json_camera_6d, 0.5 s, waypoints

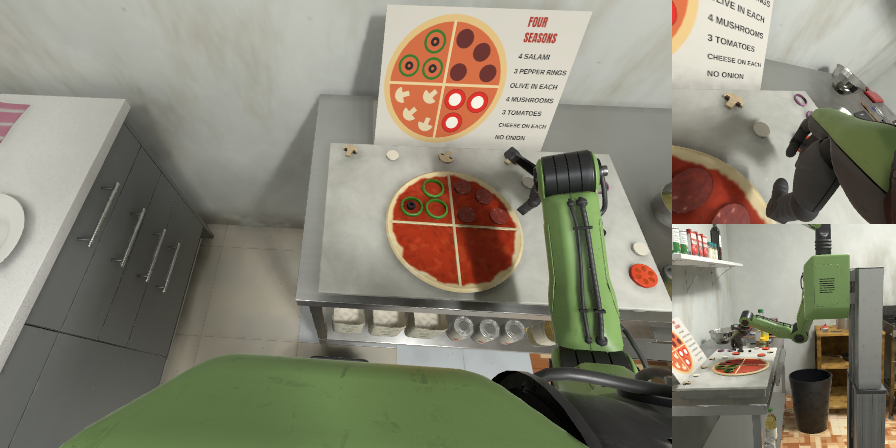R 414 -43 690, -1 46 89, 83 -49 27, 18, tips 17 24 106, 17 70 108, 6 43 74, -10 40 66. Camera 1583, 0 -47 -88
{"arm": {"position": [0.414, -0.043, 0.690], "rotation": [-0.561, -0.735, 0.381, 0.828, -0.495, 0.265], "gripper": 0.018, "thumb": [0.017, 0.024, 0.106], "index": [0.017, 0.070, 0.108], "middle": [0.006, 0.043, 0.074], "ring": [-0.010, 0.040, 0.066]}}

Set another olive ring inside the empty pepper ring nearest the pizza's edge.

{"arm": {"position": [0.544, -0.031, 0.701], "rotation": [-0.139, -0.875, 0.463, 0.990, -0.123, 0.065], "gripper": 0.018, "thumb": [0.017, 0.023, 0.106], "index": [0.017, 0.070, 0.108], "middle": [0.006, 0.044, 0.073], "ring": [-0.010, 0.040, 0.066]}}
